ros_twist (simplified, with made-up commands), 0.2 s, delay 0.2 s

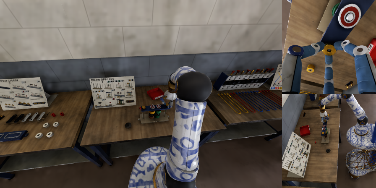R 503 -110 1040, 0 0 -100, 100 1 0, 23, tips 0 -19 145, 17 10 145, -17 9 146. Base. Camera 23 144 1621, 73 -6 -68, -8 -100 0

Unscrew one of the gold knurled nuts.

twist: {linear: {x: 0.000, y: 0.000, z: 0.000}, angular: {x: -0.03, y: -0.01, z: 1.96}}
gripper: {position: 0.008}
thumb: {thumb_x: 0.000, thumb_y: 0.000, thumb_z: 0.000}
index: {index_x: 0.000, index_y: 0.000, index_z: 0.000}
middle: {middle_x: 0.000, middle_y: 0.000, middle_z: 0.000}
cmd_vel: {linear: {x: 0.000, y: 0.000}, angular: {z: 0.00}}
